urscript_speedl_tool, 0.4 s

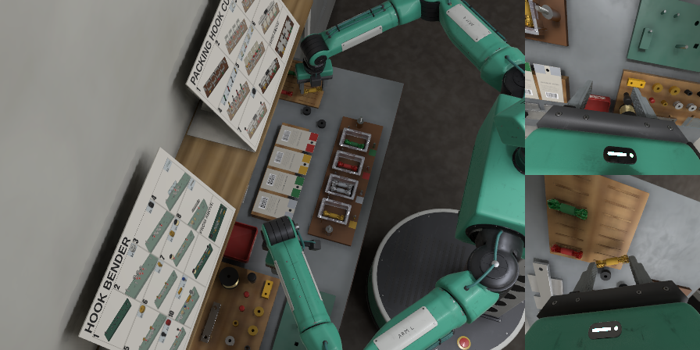R 90 1706 1080, 0 100 0, 99 0 14, 61. L -20 1636 492, 0 100 0, -30 0 -95, 74. Base. Camera 1755, -4 91 41, 100 4 0

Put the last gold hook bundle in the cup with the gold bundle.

speedl(in_tool([-0.229, -0.003, -0.035, 0.00, 0.00, 0.25]), a=5) # right
rq_move(119) # right
speedl(in_tool([0.000, 0.001, 0.000, 0.00, 0.00, 0.00]), a=5) # left
rq_move(84) # left
set_base([0.000, 0.000, 0.000])
